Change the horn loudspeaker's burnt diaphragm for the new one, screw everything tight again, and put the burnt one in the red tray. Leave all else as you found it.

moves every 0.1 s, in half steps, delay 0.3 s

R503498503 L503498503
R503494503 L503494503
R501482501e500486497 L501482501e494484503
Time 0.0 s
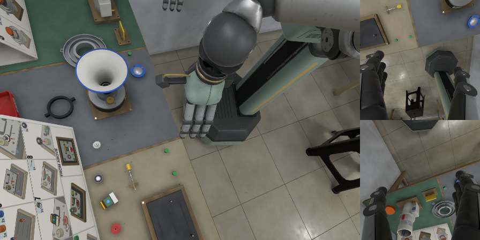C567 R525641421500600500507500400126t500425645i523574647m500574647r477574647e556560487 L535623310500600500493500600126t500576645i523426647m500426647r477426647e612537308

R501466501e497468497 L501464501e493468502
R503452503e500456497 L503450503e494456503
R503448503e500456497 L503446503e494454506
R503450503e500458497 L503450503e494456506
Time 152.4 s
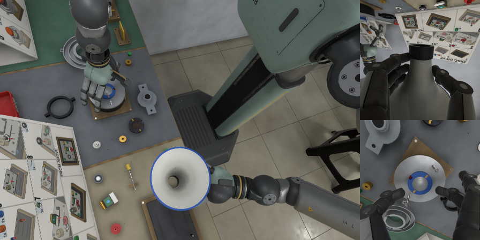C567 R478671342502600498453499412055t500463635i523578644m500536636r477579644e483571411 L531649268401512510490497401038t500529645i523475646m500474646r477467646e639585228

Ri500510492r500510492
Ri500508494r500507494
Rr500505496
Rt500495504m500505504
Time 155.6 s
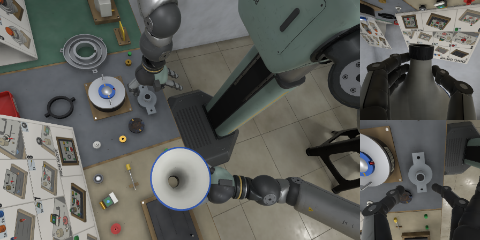C567 R512670341500600501594500535050t500462645i523603629m500530647r477602629e489553395 L532649268401512510490497401038t500529645i523475646m500474646r477467646e639585228

R500500503t500503500m500498500r500499500
R502518504t500501500m500501500r500499500
R502536507t500501500i500501499m500500499
R503540506t500502500m500502500r500502498
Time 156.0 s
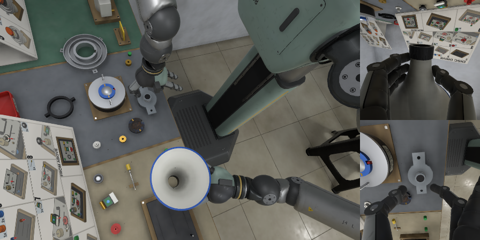C567 R512671340500600500593500536044t500466645i523603629m500528647r477603629e489554394 L532649268401512510490497401038t500529645i523475646m500474646r477467646e639585228

R504534504r500502498
R503528506
R502520504i500502498
R500512503r500502498
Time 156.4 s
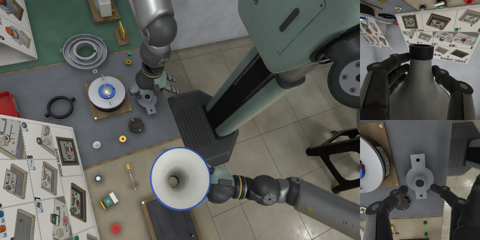C567 R513677341500600501593500536042t500468645i523601630m500528646r477598633e488558393 L531649268401512510490497401038t500529645i523475646m500474646r477467646e639585228

hold
hold
Rt500502500i500502498m500499500r500507494
Rt500505500m500496500
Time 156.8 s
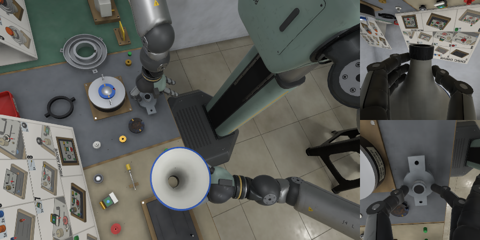C567 R513682341500600501593500535042t500469645i523601631m500528646r477597634e488562392 L532649268401512510490497401038t500529645i523475646m500474646r477467646e639585228

Rt500505500
Rt500505500i500502498m500496500
Rt500505500m500496500
Rt500505500m500496500
